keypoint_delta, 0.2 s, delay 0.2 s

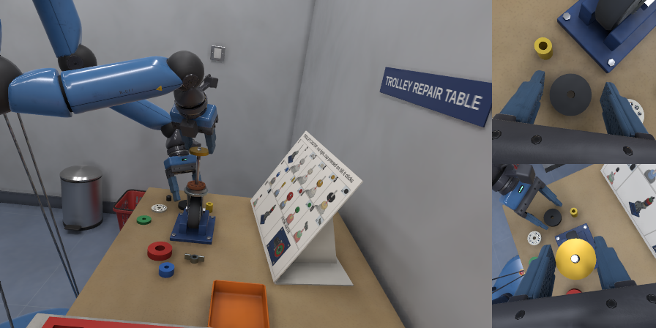R -85 243 809, 12 82 56, 98 0 -22, 49. L -125 456 965, 35 82 -45, -79 0 -61, 70. Base. Camera 499, 4 33 94, 99 -12 0

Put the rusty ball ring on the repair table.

R500479501508499497490500502 L500489499500500500500500500 B500500500
